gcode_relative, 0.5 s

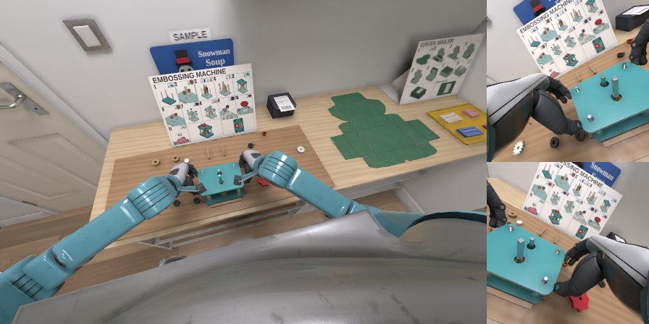R 379 -88 116, 2 25 -97, 99 -12 -1, 50, tips 16 14 124, 23 79 126, 6 79 125. L 380 84 115, 2 -25 -97, -99 -11 1, 51, tips 16 -14 124, 24 -79 125, 6 -80 125. Base. Camera 112 -17 624, 52 -13 -85, -24 -97 0

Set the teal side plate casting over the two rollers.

T1 G91 G1 X4.8 Y-19.1 Z5.3 A-0.2 B0.1 C0.2 S36.0
T1 M100 (thumb) -7.4 13.4 -1.0
T1 M100 (index) -1.7 -6.0 -1.0
T1 M100 (middle) 0.0 -8.0 -0.7
T2 G91 G1 X-0.3 Y20.6 Z7.3 A0.7 B0.3 C-0.1 S14.2
T2 M100 (thumb) -4.9 -32.0 -7.0
T2 M100 (index) -4.6 18.0 -2.0
T2 M100 (middle) 0.0 15.0 -3.8
